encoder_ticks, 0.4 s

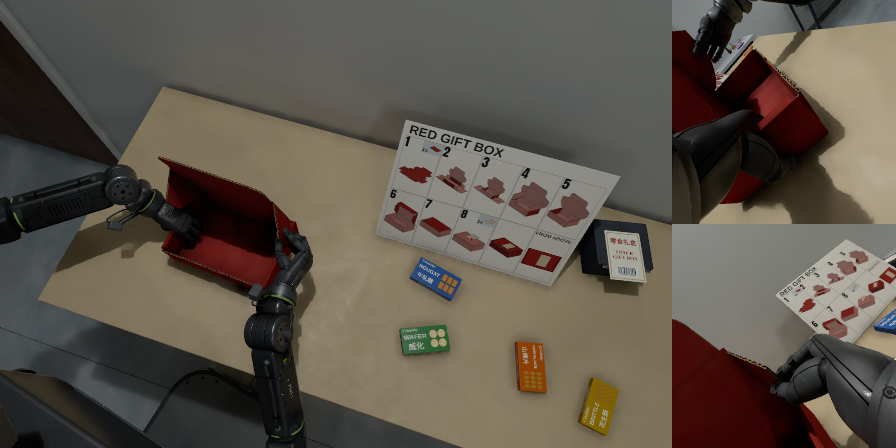R joints 9 13 -29 122 -14 -46 111, 538 -32 165, 60 78 -18, 79 -61 1, 0, tips 13 30 104, 17 42 105, 3 44 104, -10 46 101, -23 41 92. L joints 51 60 -67 98 101 -58 -58, 465 219 12, 0 0 -100, -14 99 0, 4, tips 13 -31 103, 19 -47 102, 4 -48 103, -11 -48 102, -23 -50 92. Torso joints 663. Base. Camera 286 -288 1027, 34 19 -92, 48 -88 0
2156,2192,1716,3435,1887,1521,3309,0,13,30,104,17,42,105,3,44,104,-10,46,101,-23,41,92,2633,2729,1283,3162,3199,1389,1391,4,13,-31,103,19,-47,102,4,-48,103,-11,-48,102,-23,-50,92,663,0,0,2048

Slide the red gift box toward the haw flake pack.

2137,2186,1709,3444,1875,1524,3308,6,13,25,105,18,47,106,3,50,104,-10,52,101,-23,46,92,2625,2721,1277,3149,3195,1394,1383,0,17,-60,88,17,-36,98,4,-45,102,-10,-45,101,-23,-50,92,662,0,0,2048
